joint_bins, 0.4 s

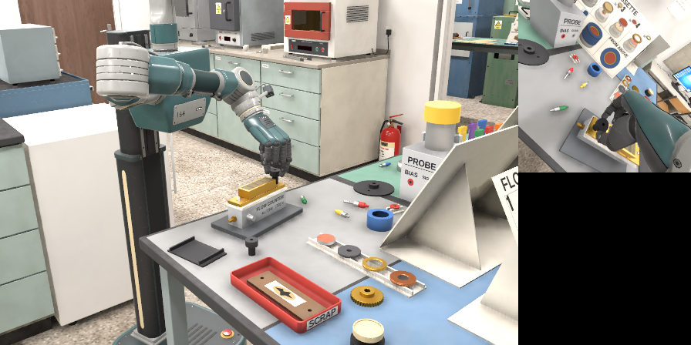R joints 110 42 -109 133 -120 81 -79, 451 -66 111, 0 0 -100, 100 -9 0, 13, tips 12 28 124, 15 66 125, 6 45 70, -9 41 62, -22 40 56. Torso joints 656. Base. Camera 1083 -1032 524, -54 77 -34, 82 57 -2

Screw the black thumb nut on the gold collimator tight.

128 128 128 128 128 128 128 42 118 127 128 136 128 128 128 128 128 128 128 128 128 128 128 128 128 128 128
